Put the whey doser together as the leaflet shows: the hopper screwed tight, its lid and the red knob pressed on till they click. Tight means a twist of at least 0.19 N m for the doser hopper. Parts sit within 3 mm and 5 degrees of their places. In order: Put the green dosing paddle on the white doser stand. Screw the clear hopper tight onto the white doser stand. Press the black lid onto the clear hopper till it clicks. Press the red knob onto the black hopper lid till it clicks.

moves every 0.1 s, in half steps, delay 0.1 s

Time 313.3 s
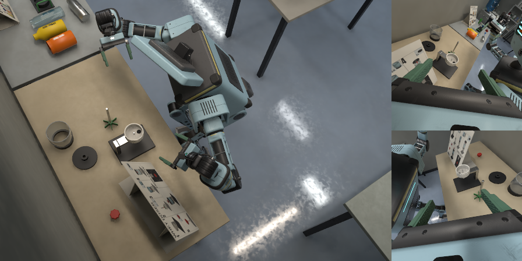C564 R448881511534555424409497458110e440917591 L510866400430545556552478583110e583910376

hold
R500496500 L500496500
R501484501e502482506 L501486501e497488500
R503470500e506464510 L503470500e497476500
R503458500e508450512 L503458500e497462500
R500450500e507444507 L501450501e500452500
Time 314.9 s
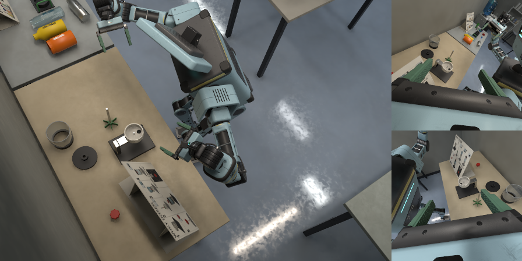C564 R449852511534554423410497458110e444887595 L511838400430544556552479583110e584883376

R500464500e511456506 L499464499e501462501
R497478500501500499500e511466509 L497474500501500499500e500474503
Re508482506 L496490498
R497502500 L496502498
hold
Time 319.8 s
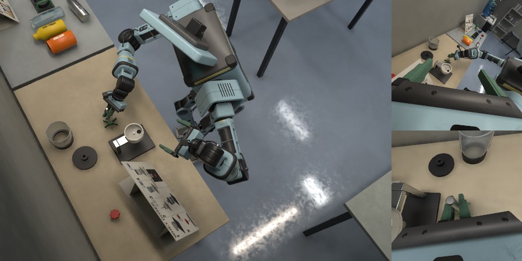C564 R430933461453572449426500568011e454907565 L510832400430544556552478583110e584876376

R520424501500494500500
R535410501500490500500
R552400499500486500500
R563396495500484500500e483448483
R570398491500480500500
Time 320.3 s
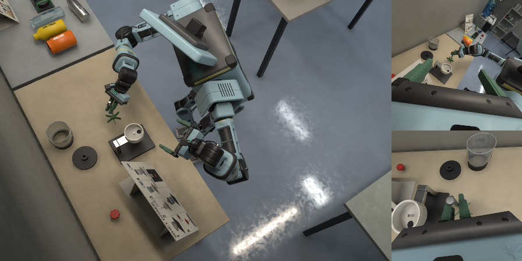C564 R437913461457572446422500562011e450899563 L510832400430544556552478583110e584876376

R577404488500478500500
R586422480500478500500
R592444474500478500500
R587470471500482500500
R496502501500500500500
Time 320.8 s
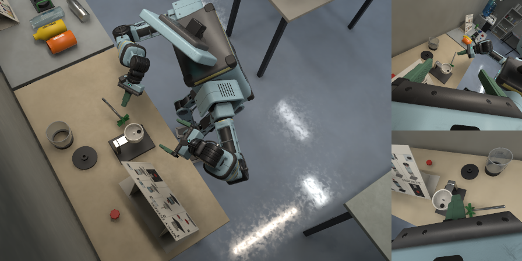C564 R458890457468572438411500546000e449886554 L510832400430544556552478583110e584875376

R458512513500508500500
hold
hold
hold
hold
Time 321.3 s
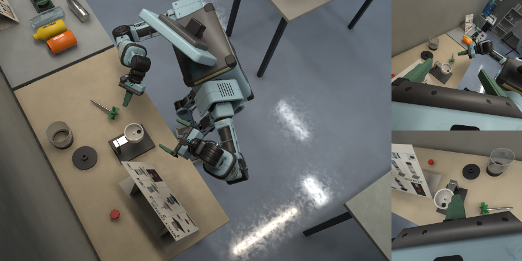C564 R458890457467572438411500546000e449887554 L510832400430544556552478583110e584875376

R485510510507512493514
R470520524518526487515
R457530536527540479500
R448536544533548474511e495458494
R440542550535554467500e488430508
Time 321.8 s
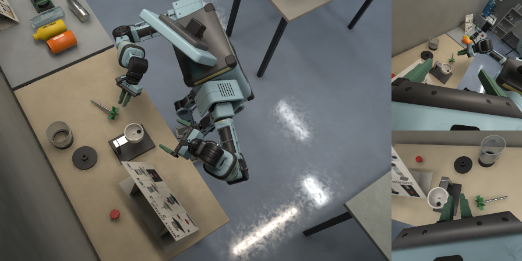C564 R452894461465581453421501561015e449885552 L510832400430544556552478583110e584875376

R439544554532558461511e488422513
R442546555528562456500e494444511
R445546552522560456512e497472505
R445548549517560453500e498498504
R445552546513560451506e498508504
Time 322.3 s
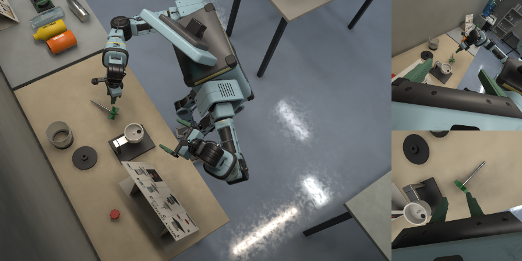C564 R437906475485599493464501593049e447870554 L510832400430544556552478583110e584875376

R447556542506558449500e498518504
R445560538499558450500
R446566535494558452500
R449570532490556453500
R453566526487550461500
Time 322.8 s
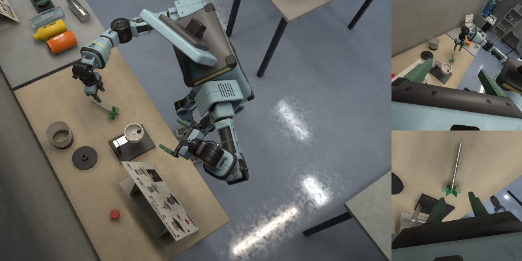C564 R422922486530595493519501598055e447877555 L510832400430544556552478583110e584875376

R458558522488542468500
R466544516490532477500
R475534511493524483500
R486518505495514491500
hold
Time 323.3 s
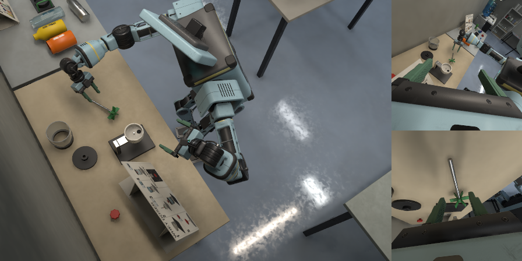C564 R412936492549582469553500585055e449885552 L510832400430544556552478583110e584875376

hold
hold
hold
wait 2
R504520499500500500494
R510540496500500500485
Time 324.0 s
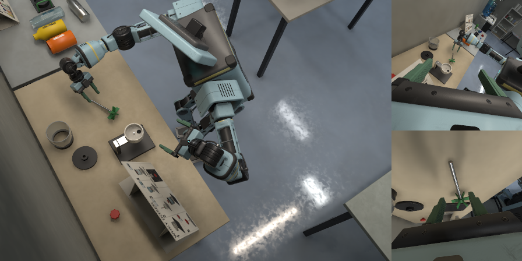C564 R412937492549581467555500584055e449885552 L510832400430544556552478583110e584875376

R517554493
R519558488500500500493
R522556489
R521546487500500500497
R518534490
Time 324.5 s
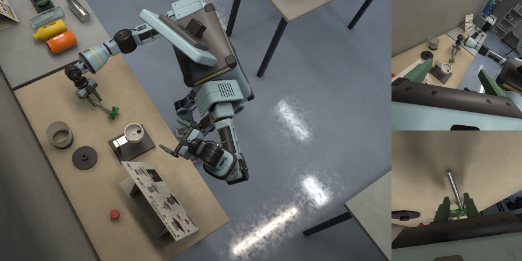C564 R416950490549581468555500584033e451892552 L510832400430544556552478583110e584875376

R513526491
hold
R501504499
hold
R500500500500500500470
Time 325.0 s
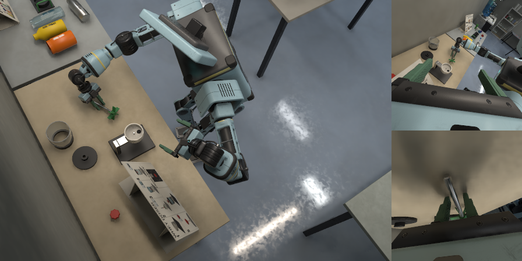C564 R419956488549581468555500584030e452896551 L510832400430544556552478583110e584875376

hold
hold
hold
hold
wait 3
R503476500501498501500
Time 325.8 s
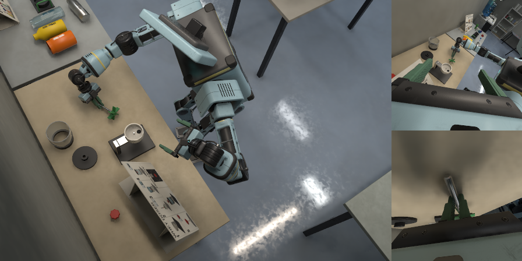C564 R419956488549581468555500584011e452896551 L510832400430544556552478583110e584875376

R509452498502494506500
R522432494507482517500
R539426490513472526500
R553422485516460536500
R562422482517452544500
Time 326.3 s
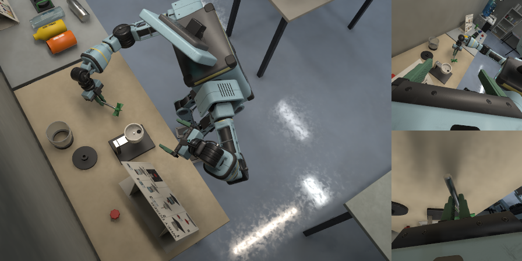C564 R425941486539590481541502591011e448891559 L510832400430544556552478583110e584875376

R565420480514448549500
R564420478508446551500
R562422477504446553500
R562424474498448552500
R560426471491448550500
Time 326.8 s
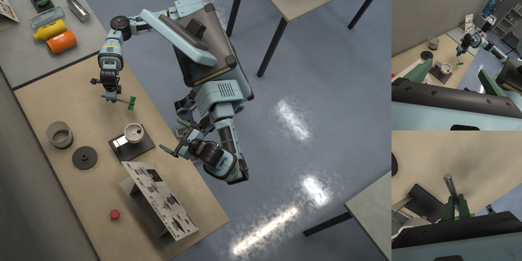C564 R441920481496600498493501600011e446876558 L510832400430544556552478583110e584876376

R560428465489446550500
R557432462483448550500
R555436459477448547500
R553442458472448544500
R555446454468446542500
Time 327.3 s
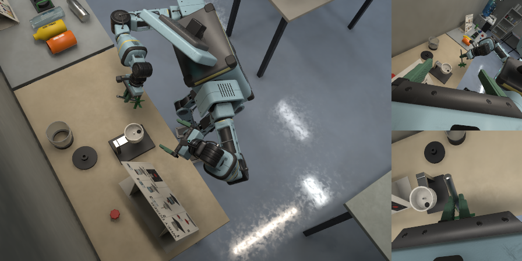C564 R457901471458586471446501584011e447862556 L510832399430544556552478583110e584876376

R554456449464448538500
R550464448463450533500
R544472453464456526500
R536478460468462521500
R530486468474470515500
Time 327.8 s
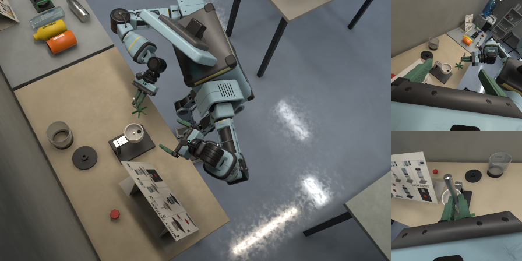C564 R470891458458555428414501551011e446862558 L510832400430544556552478583110e584876376

R523490474481478512500
R514494485488486508500
hold
hold
hold
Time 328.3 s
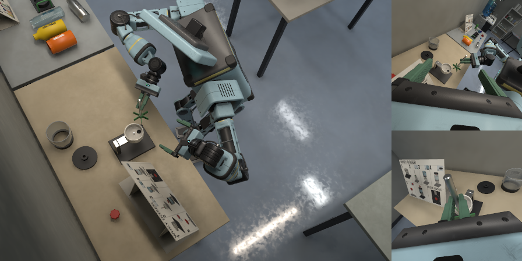C564 R475889453465542416408499538011e445867560 L510832400430544556552478583110e584875376

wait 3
R490502480e503494489
R481502461e505496479
R475504445e507500469
R471506437e511506461
R474510443500502500500e511508464
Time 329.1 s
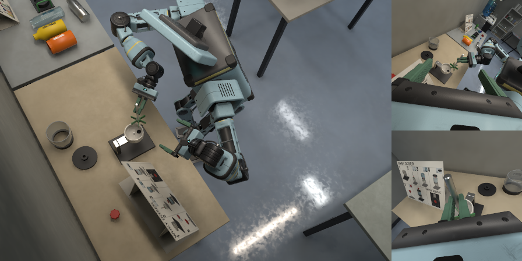C564 R471890446465542416408500538011e446867555 L510832400430545556552478583110e584876376

R479516455e510512469
R487520474e505514485
R496520490e503514492
R501514499e500510500
Re500504500
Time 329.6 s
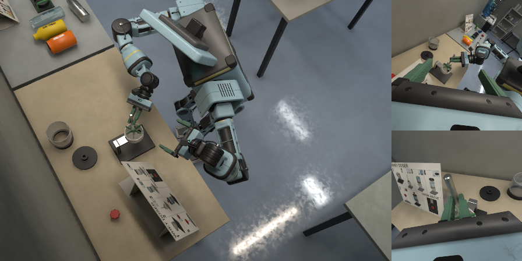C564 R466894436464542417408500539011e448870549 L510832399430544556552478583110e584875376

hold
hold
R500500500
R501506501497498500500
R501510501
R501512501
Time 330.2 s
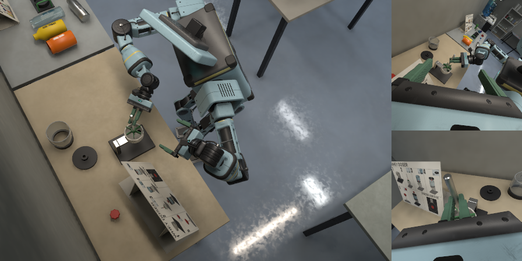C564 R467895436465542416408500539011e448871549 L510832399430544556552478583110e584875376

R500510500
R500510500
R500510500
R500512500
R500510500
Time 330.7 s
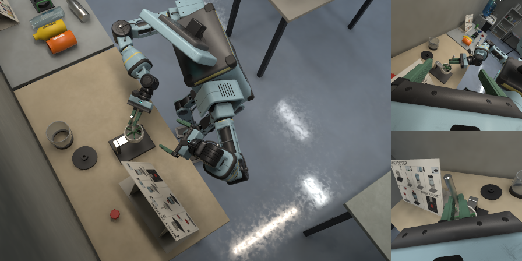C564 R467898436465541416408500538011e448874550 L510832400430544556552478583110e584875376

R500510500
R500510500
R500512500
R500512500
R500510500
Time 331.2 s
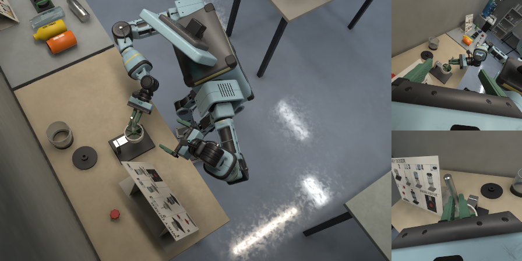C564 R467901436465541416408500538011e448876550 L510832400430544556552478583110e584875376

R500510500e502498496
R500510500
R500508500
hold
hold
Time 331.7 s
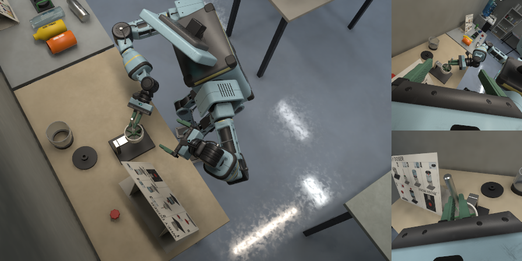C564 R467903436465541416408500538011e449877550 L510832400430544556552478583110e584875376

R500500500
hold
hold
hold
R500500500500500500518
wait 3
R502496506
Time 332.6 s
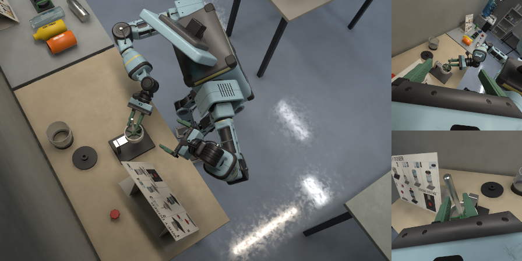C564 R467903436465541416408500538029e449877550 L510832400430544556552478583110e584875376

R508488525
R509476546501502499500
R499466568504506496500e485468546
R478460581506512495505e484458560
R447466585510518494500e486456569
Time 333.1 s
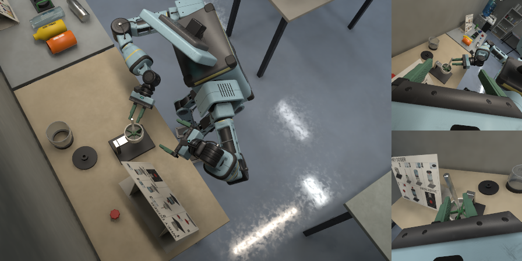C564 R468899445464543417408501540029e446873556 L510832399430544556552478583110e584876376

R422470580513522491508e489458574
R411470574516524488500e494454569
R405464568515526490511
R401464564515526490500
R403466559515524490500
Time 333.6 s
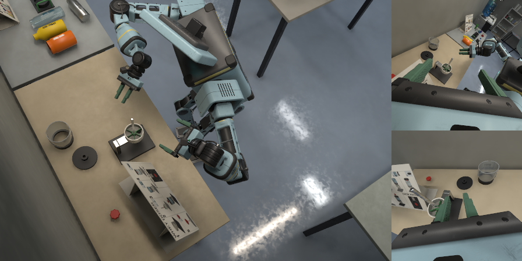C564 R448890466453555431418502558037e444862575 L510832400430544556552478583110e584875376

R406466557513522491500e506464540
R413468550512520492500
R424474544512518492500
R440478535509514495500
R453486528507512496500
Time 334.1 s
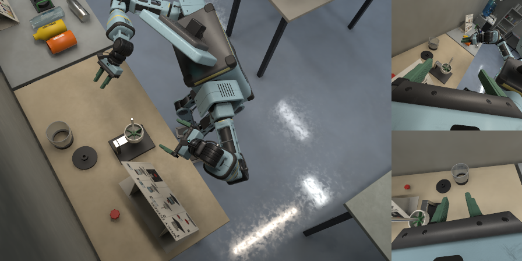C564 R424881480446567448431501573040e445854585 L510832400430544556552478583110e584875376

R466490519506508498500
R484494509
hold
hold
R500500500
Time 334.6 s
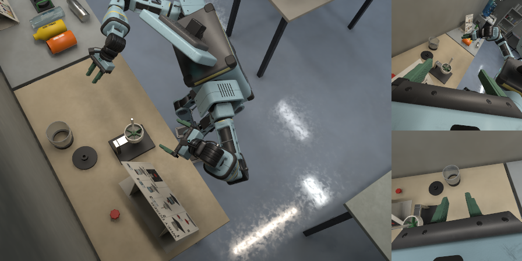C564 R417879484445570454436499577040e446853586 L510832400430544556552478583110e584875376

B500500502
B501499510
B502497522
B503496536
B504494548
B505493558
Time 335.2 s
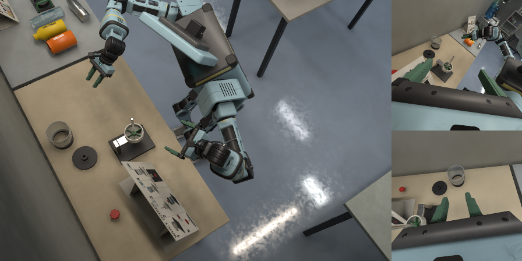C564 R418879476448570451431499572040e441853579 L517832397427544552547478586110e592875379

B506492566
B507492572
B507492575
B507492576
B507492573
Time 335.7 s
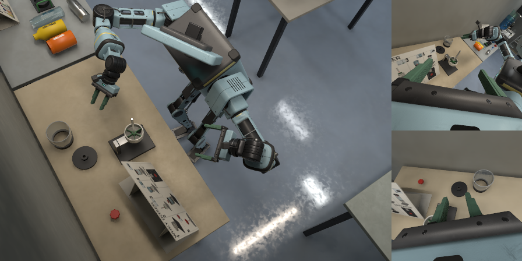C564 R429879445462570440415499553040e426853551 L545832393416544532524478594110e622876394

B506492569
B505493562
B504494553
B504495543
B503496531
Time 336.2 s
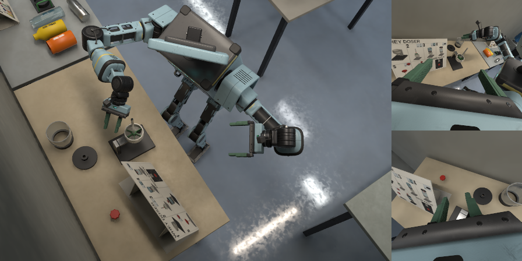C564 R449879417479570432404499529040e418853516 L574832396411544509499478597110e650876418

B502498517
hold
hold
hold
hold
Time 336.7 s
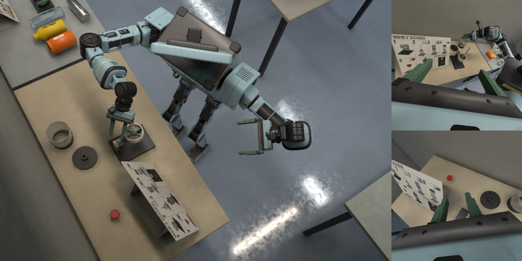C564 R453879412482570431403499525040e418853512 L579832397411544505494478597110e652876421

hold
R479512510506490503500
R454526523515478506500
R429540536523466508500
R414550546527458509500
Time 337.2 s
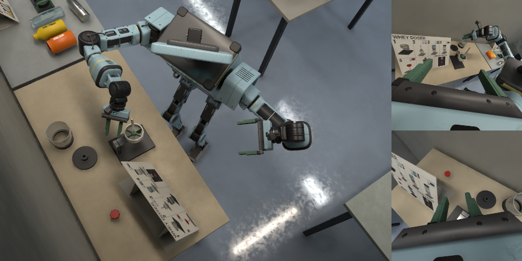C564 R447883416486574434401495514040e416854515 L579832397411544505494478597110e652875421

R403556553531452511500
R397558555534450514500
R396558558536448514500
R396556558536448514500
R395558556534448512500
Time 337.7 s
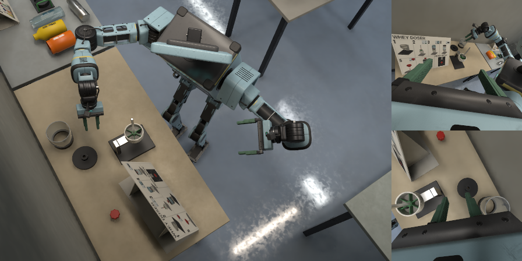C564 R420898430502591458407487467040e409861528 L579832397411544505494478597110e652876421

R393562556534448512500e501506492
R397566553534450512500
R403564549530454513500
R416562543528460513500
R429550536523466512500
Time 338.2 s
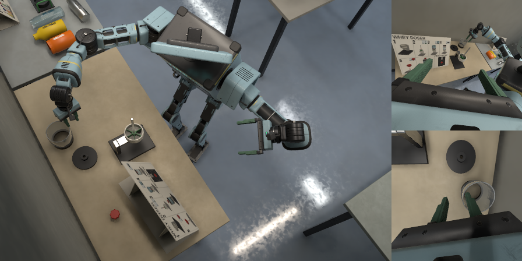C564 R393915444505599487432494427040e410864526 L579832397411544505494478597110e652876421

R447540528517472508500
R460530520513480507500
R479516510
hold
R498500500
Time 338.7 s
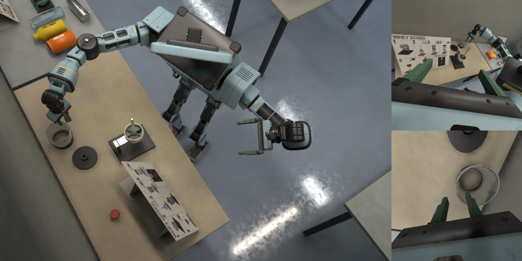C564 R382923450500600500447500415040e412867521 L579832397411544505494478597110e652875421

hold
hold
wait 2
R502518500500498500493
R502538500500498500486
R502550500
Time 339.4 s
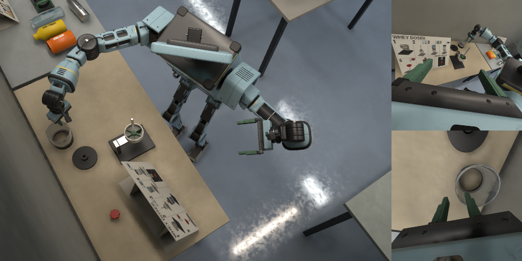C564 R382925450500600500447500415030e411868521 L579832397411544505494478597110e652875421

R500546498500500500496
R500538500
R500526500
R500514500
hold
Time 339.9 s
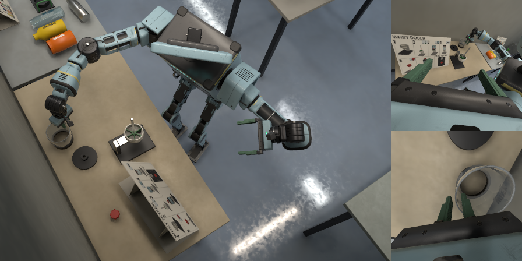C564 R382935450500600500447500415022e412873521 L579832397411544505494478597110e652875421

hold
R502500500500500500478
hold
R500500500
hold
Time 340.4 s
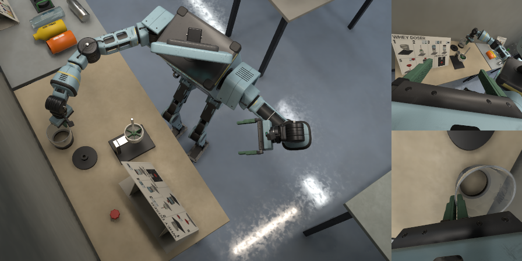C564 R382935450500600500447500415005e412873521 L579832397411544505494478597110e652875421

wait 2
R502474500500498500500
R508446497500494500500
R523416491498482500500
R541404489500468500500
R555394486500456500500
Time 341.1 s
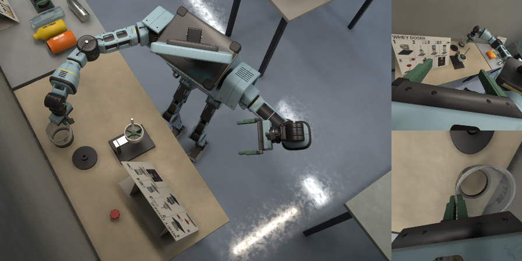C564 R385925449500600500453500412005e411869522 L579832397411544505494478597110e652875421

R563394483500448500500
R567394483500444500500
R570394482500442500500e514444484
R576396482500440500500
R578398481500436500500
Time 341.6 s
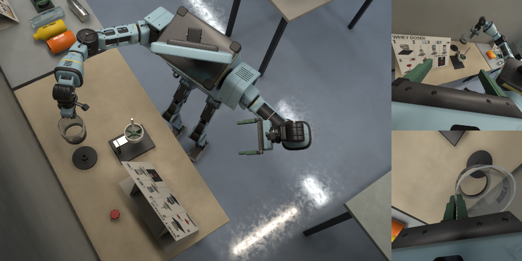C564 R401897445500600500499500400005e413855520 L579832397411544505494478597110e652875421

R583402483500432500500e527442475
R585402485500430500500e534428482
R587408486500426500500e540424484
R589418486500424498500e542432483
R587434488500422498500e538450480
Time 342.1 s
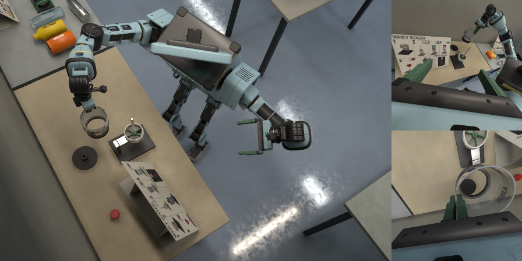C564 R424871441499600500560501420005e422838514 L579832397411545505494478597110e652875421

R585446489500422500500
R582462491500422500500
R578480492500424500500
R570512492500432498500
R556546494500442498500
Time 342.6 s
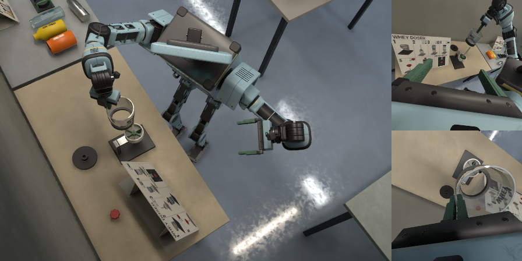C564 R448858438499600500599501487005e430831507 L579832397411544505494478597110e652875421

R530576497500466498500
R508592499500488500500e474540505
R500600500e475540507
R498598502e475542509
R500588502
